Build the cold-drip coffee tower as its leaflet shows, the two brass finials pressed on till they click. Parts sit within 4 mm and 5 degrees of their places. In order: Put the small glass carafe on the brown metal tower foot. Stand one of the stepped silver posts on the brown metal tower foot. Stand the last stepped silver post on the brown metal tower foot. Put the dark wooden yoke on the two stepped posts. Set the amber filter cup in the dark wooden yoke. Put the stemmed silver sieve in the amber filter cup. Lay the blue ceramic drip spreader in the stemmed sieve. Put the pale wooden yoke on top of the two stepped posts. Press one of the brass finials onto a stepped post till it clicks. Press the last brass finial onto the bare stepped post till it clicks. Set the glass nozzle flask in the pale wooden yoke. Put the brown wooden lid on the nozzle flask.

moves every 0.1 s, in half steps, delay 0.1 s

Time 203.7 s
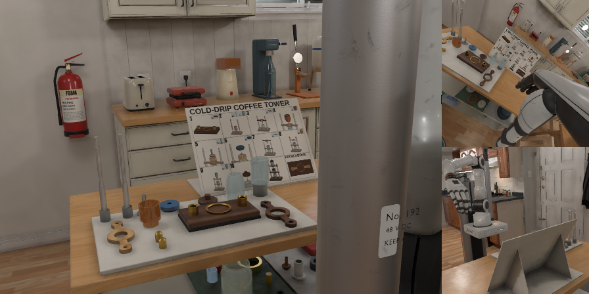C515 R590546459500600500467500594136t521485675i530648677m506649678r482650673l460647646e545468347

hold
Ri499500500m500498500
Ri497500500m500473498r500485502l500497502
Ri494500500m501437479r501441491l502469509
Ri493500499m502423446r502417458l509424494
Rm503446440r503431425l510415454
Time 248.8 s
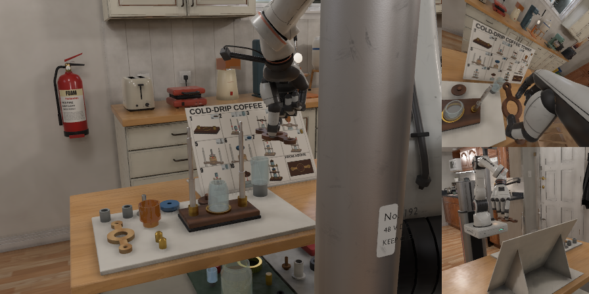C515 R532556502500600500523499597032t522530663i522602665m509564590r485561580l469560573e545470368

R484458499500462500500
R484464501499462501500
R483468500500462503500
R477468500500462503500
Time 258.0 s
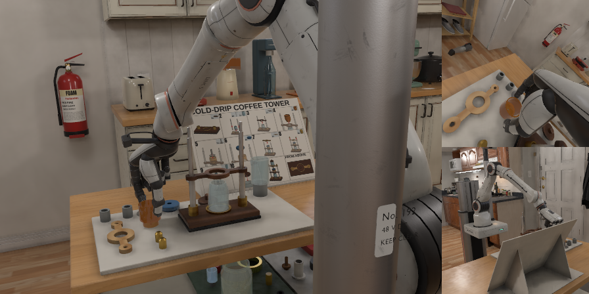C515 R450602494501600500442501581042t522523677i521610678m509562605r486557594l470556585e521484394

Rt500504500i500494500
R501500499t500505500i500494500
Rt500505500i500494500
Rt500505500i500494500
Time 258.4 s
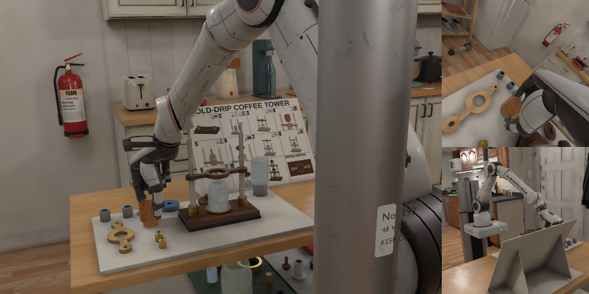C515 R450603494500600500442500581034t522528677i521603678m509562605r486557594l470556585e520485394

Rt500503499i500496499
Rt501507498i501492498m500500497r500500497l501500497
Rt501512497i502488497m500499495r500500496
R501490499t500513498i501488498r500500496l501501496
R501480499m500500495r500500496l501501496
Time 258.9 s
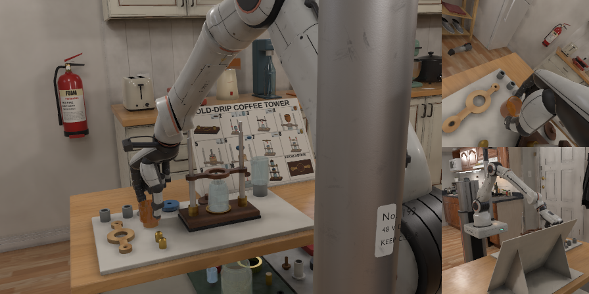C515 R450603494500600500442500581031t522529676i522601678m509562603r486557591l470556582e520485394

R501464499i501488498m500500495r500500496
R503450500t501512498r500500496l500501497
R504430507500496500500m500500496r499501496l500501497
R510418516500492500500m500500496r499501496l500501497
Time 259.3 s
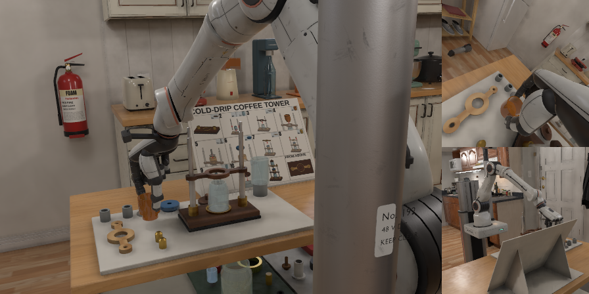C515 R450597494500600500442500581030t521530676i522601678m509561596r486557587l470557578e522483392

R517410528500490500500m500500496r500501496l500501497
R525410543500486500500m500501496r500501496l500501497
R532418558500482500500
R539432568499482501500m500502498r499502498l500501498
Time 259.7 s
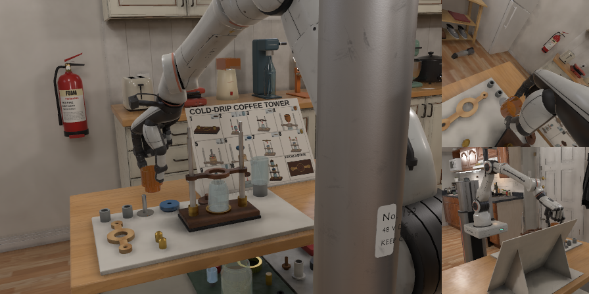C515 R453578500501600501436500576030t521530676i522601678m509561591r486558582l469559574e525481391

R546452575499482501500
R555468572499484501500
R559476551499486501500
R562474526501486501500
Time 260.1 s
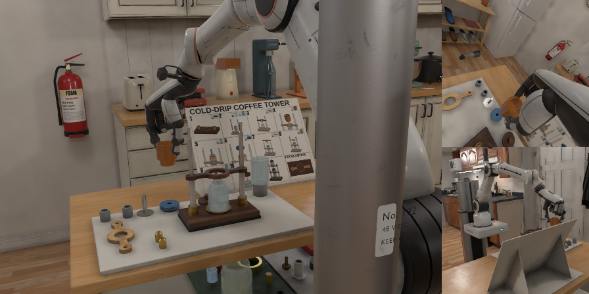C515 R463568515501600500426500567031t521530676i522601678m509563589r486560580l469560572e528487401

R566474499501486501500
R571476478500488500500
R575482454500486500500
R574490438500486500500
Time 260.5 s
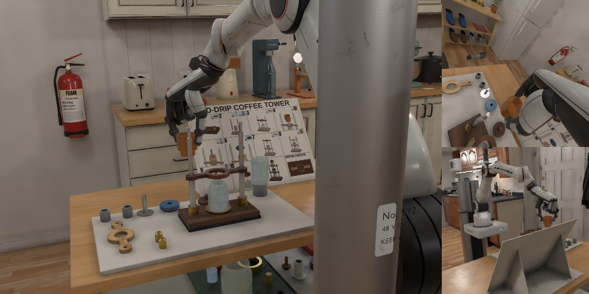C515 R477563517500600501419500559031t521530676i522601678m509563589r485560580l469560572e534486401

R568500435499490499500
R555510445497494500500
R540524461496496499500
R526530477
